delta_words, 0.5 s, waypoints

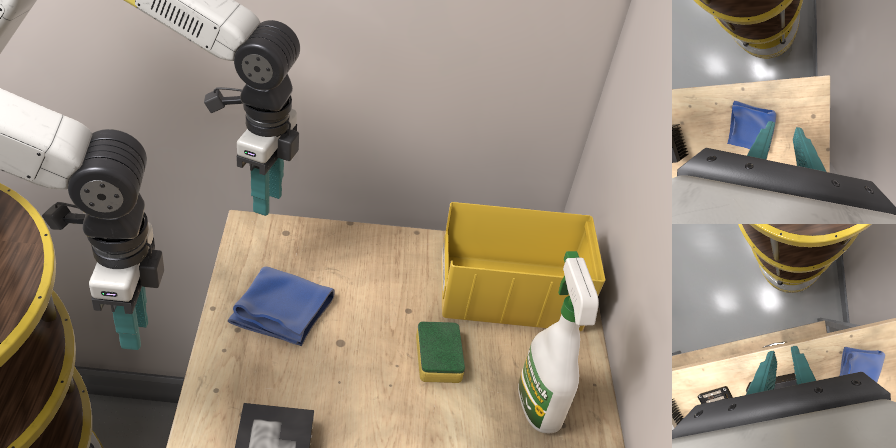R -213 868 716, 0 100 0, 9 0 100, 26. L -59 897 1015, 0 100 0, 39 0 92, 34. Camera 1951, 4 68 73, 100 -5 0

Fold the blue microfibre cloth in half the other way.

done
